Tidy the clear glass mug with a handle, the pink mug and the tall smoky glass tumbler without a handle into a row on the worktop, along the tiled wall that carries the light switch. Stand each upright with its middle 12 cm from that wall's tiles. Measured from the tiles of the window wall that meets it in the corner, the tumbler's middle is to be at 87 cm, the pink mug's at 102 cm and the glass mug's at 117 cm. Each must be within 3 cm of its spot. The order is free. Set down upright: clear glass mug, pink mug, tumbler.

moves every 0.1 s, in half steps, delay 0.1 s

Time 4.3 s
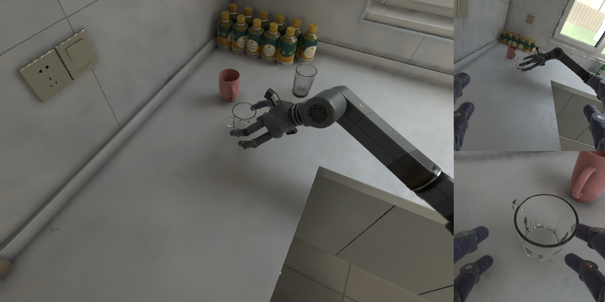C554 R517659393436567539553500585109t522438676i522567676m478559676r478439676e638639300 L444592240542522588589470465151t522588676i522412676m478412676r478588676e488637132

Rt500502500
Rt500503500
Rt500504500
Rt500499500i500498500m500498500r500502500
Rt500502500i500492501m500493500r500507500
Ri500496500m500499500r500500501
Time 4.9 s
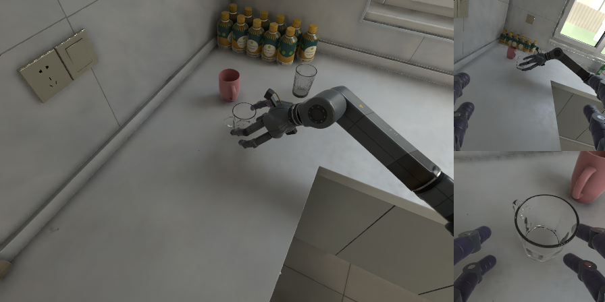C554 R517659393436566539553500585107t522441676i522567676m478557676r478443676e638639300 L444592240542522588588470465151t522588676i522412676m478412676r478588676e488637132

Rt500499500i500499500m500499500r500501500
Rt500503500i500494500m500495500r500506500
R498500502t500505500i500491500m500491499r500510499
R495498515500494500500t500503500i500493501m500496500r500505500
R490496529500490500500i500496500m500503500r500497500e480496521
